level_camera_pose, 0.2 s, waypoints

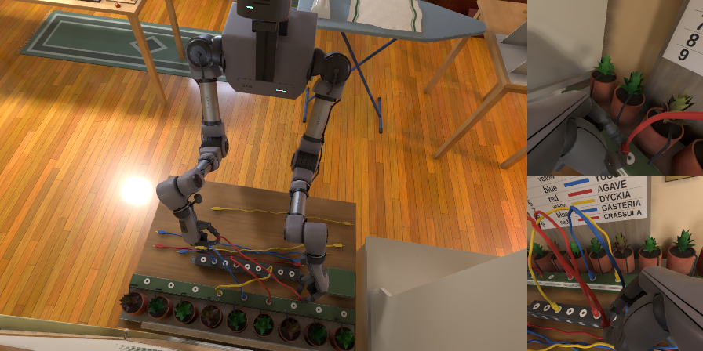R -128 1012 315, 69 72 2, -19 21 -96, 0, tips 15 35 124, 21 55 125, 5 45 63, -12 42 56, -28 40 51. L 160 1060 139, -54 73 -43, -77 -21 61, 0, tips 14 -35 124, 21 -55 126, 5 -45 63, -12 -43 56, -28 -41 51. Base. Camera 1158, 3 87 48, 100 -3 0
R468753329569572502481521404000t500500500i500500500m500500500r500500500l500500500 L540765285446573457423479561000t500500500i500500500m500500500r500500500l500500500 B500500500

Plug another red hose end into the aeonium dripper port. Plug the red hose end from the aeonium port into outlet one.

Rt506522491i498479490 L538766282449573455423484561000t506477491i498522489
